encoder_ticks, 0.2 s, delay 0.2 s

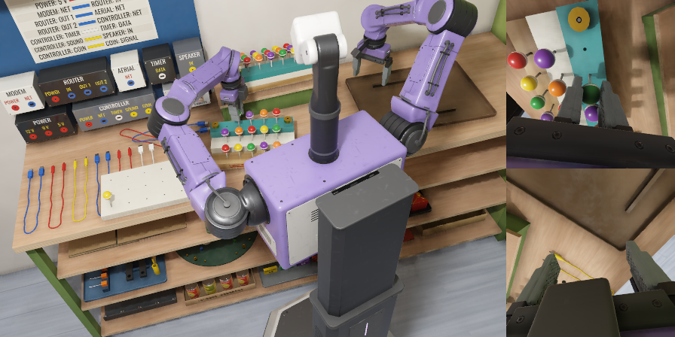R joints 169 34 -13 106 -15 -70 81, 441 -440 171, 0 0 -100, -90 -44 0, 94. L joints 110 9 66 70 90 92 70, 560 2 130, 0 -3 -100, 68 -74 3, 24. Torso joints 706. Base. Camera -591 426 1159, 64 -25 -73, -46 -89 -9
3976,2431,1899,3251,1874,1256,2971,94,3304,2148,2800,2850,3071,3093,2842,24,706,0,0,2048

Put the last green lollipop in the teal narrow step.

3977,2431,1899,3251,1874,1256,2971,94,3294,2150,2797,2856,3067,3082,2850,19,706,0,0,2048
